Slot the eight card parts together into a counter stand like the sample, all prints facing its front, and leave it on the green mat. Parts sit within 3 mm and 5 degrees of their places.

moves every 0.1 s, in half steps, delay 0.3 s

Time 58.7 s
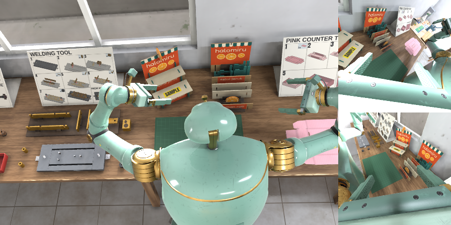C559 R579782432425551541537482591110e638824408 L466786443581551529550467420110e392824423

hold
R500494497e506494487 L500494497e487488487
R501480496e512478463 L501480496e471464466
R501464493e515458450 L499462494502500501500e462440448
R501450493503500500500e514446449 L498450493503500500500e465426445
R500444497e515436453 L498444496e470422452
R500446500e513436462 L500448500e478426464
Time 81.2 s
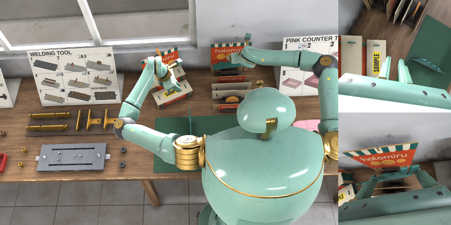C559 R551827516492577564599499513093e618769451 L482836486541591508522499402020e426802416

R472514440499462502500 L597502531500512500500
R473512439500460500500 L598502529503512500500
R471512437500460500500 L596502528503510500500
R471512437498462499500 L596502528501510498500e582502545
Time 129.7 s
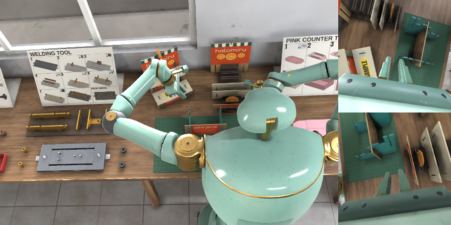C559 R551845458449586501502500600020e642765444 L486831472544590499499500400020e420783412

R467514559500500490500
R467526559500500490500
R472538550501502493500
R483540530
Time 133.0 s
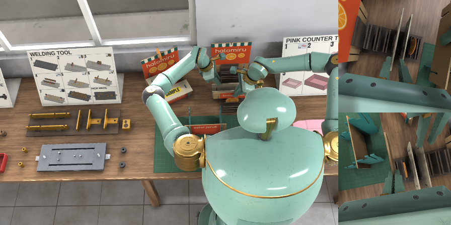C559 R541837474457590502503499600003e628760448 L527847499543590499498499400020e455792445

R442500416e448474501
R444506417e442484501
R444506417e440486500
R445508416e433486496
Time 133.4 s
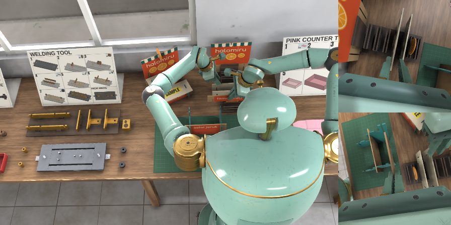C559 R532830461457590502503499600003e622754447 L527847499543590499498500400020e455792445

R444506417
R445512419
R447522423
R459542440
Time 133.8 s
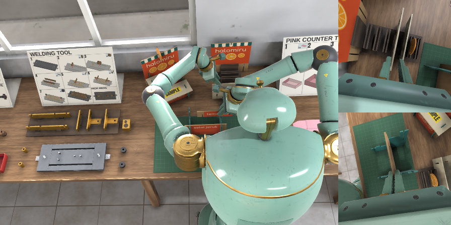C559 R518832441457590502502499600003e604749446 L527847499543590499498499400020e455792445

R469562456
R484574476
R495578493
R500566500
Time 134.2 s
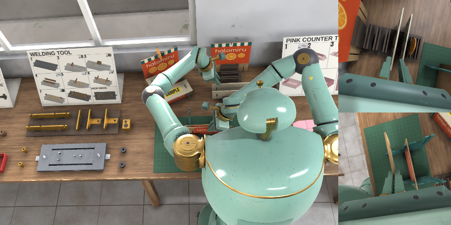C559 R508839426457590501502500600003e589754445 L526847499543590499498500400020e455792445

R502548501e500554510
R500526500e504542508
Re506518505
R501500498
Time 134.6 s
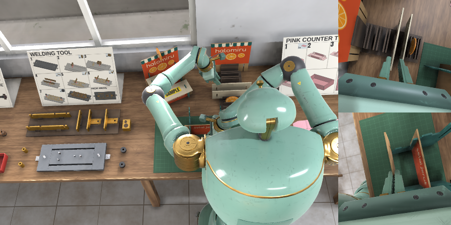C559 R506854424457590501502500600003e585766447 L527847499543590499498500400020e455792445

R501500498
L501502498
R498506499 L499518502
R495514496499498502500e500522503 L496532502501498498495
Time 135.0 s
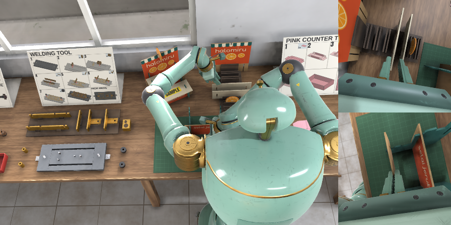C559 R506856424457590501502500600003e586768447 L526847499543590499498500400020e455792445

R494524498e502532504 L497536500
R497530500e505540504 L498536499
R500524500502500501500e507536504 L500532500
R501516498e506528502 L500528500
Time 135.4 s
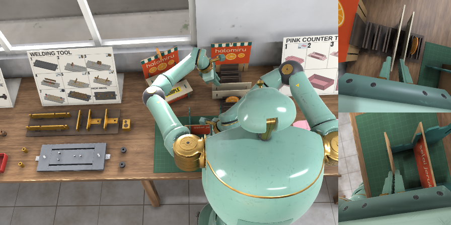C559 R506859423457590500501501600003e586772448 L526852499544590499499500400015e455795444

R500510500e504516501 L500516497
R500508500
hold
hold
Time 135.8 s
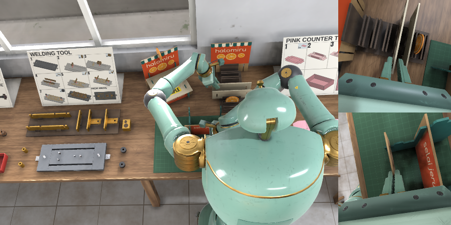C559 R506864423456590500501500600003e587778448 L526858499544590500499500400015e456798444

hold
L500498500500500500485
hold
hold
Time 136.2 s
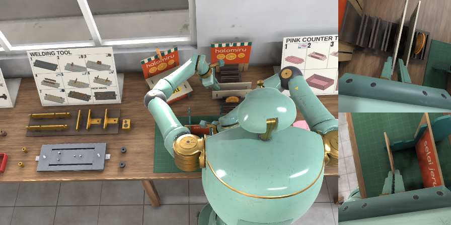C559 R506865424456590501501500600003e587779448 L526858499544590500499500400015e456798443

hold
R501500498
hold
hold
hold
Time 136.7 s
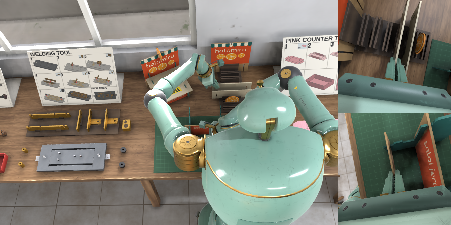C559 R506865424456590501501500600003e587779448 L526858499544590500499500400004e456798443

hold
R498502499498502499500
R498512499
R498520499500502500500
R501520498
R501514498e504524501 L501496498
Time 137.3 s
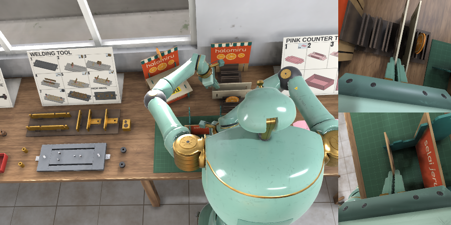C559 R506866424457590500502501600003e587779448 L526858499544590500499500400004e456798443

R500508500 L501478498
R500502500500500500514 L501456498
R500502500500500500513 L500436497
L498424496497500500500
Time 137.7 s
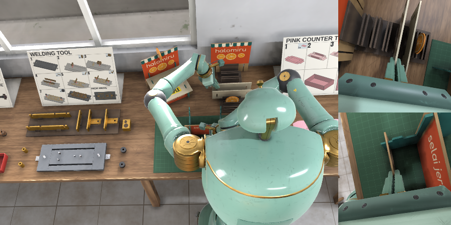C559 R506870423457590500503501600003e587783448 L526858499544590500499500400004e456798444

L491420482487496497500
R500494497 L486426467475494495500
R500478497 L481442461469492493500
R501460498 L482456456465490492500
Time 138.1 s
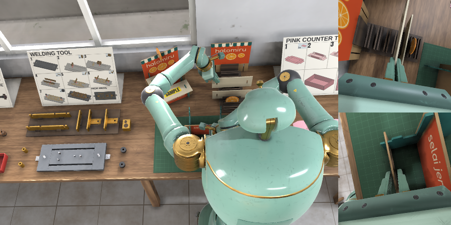C559 R506870424457590500503501600016e587784448 L525841497544590497500496400004e453790444

R511440499 L480462455464490494500
R521424499500500500507 L480462455464490494500
R530412501503500500500 L479464454465490492500
R532408505506496499513e537418499 L479466454465490492500
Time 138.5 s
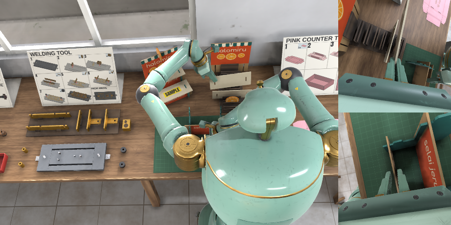C559 R507862423457590501503501600016e589779449 L521831489550584479506473404004e449786442

R533408517512490502500 L477470452464490494500
R534414531519484502511 L478472451464490494500
R531426541523480503500 L478476451465490492500
R524440543526478503516 L479480454465490492500
